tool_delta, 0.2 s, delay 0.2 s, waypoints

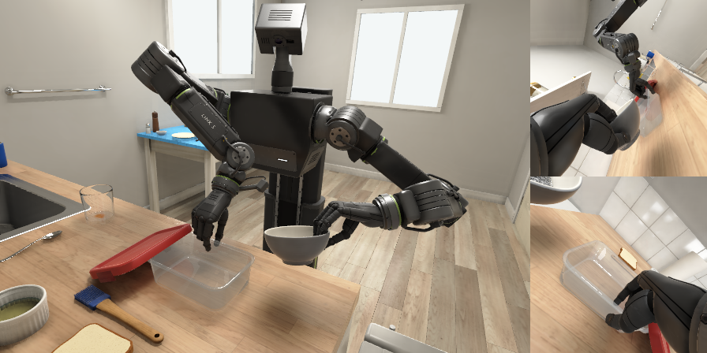R -100 370 596, -5 99 -9, -49 -10 -87, 8, tips 13 24 105, 13 53 105, 5 37 62, -8 34 55, -18 33 50. L 116 299 507, -60 77 -21, 79 56 -25, 0, tips 15 -29 104, 18 -42 105, 5 -40 102, -11 -39 101, -23 -48 91. Camera 421, 1 33 94, 100 -4 0

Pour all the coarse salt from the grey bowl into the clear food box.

R499500501501500500493t499505500i500495500m500500500r500499500l500501500 L476453524495484519500t502464479i498520489m500503498r501504498l500501499
